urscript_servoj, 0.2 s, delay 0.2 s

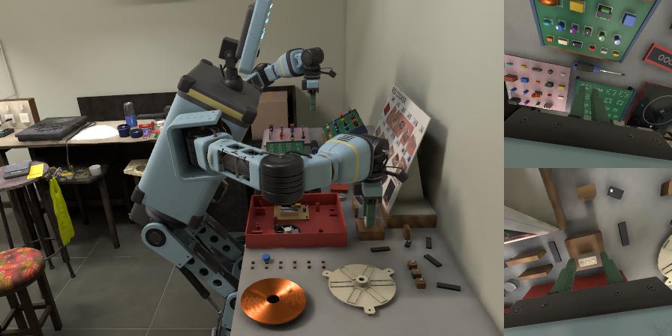R joints 124 54 -96 101 91 -87 47, 523 -302 56, 0 -1 -100, 0 -100 1, 46. L joints 131 74 -77 117 104 -109 44, 408 379 197, -1 0 -100, -2 -100 0, 12. Torso joints 361. Base. Camera 317 -1349 673, -10 91 -39, 99 8 -7
servoj([2.1604, 0.9425, -1.6751, 1.7617, 1.5929, -1.5163, 0.8136]) # right
rq_move(149) # right
servoj([2.2785, 1.2996, -1.3436, 2.0479, 1.8145, -1.9044, 0.7738]) # left
rq_move(227) # left
set_torso([0.361])
set_base([0.000, 0.000, 0.0000])

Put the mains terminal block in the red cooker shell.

servoj([2.1516, 0.9403, -1.6761, 1.7596, 1.5866, -1.5085, 0.8140]) # right
rq_move(242) # right
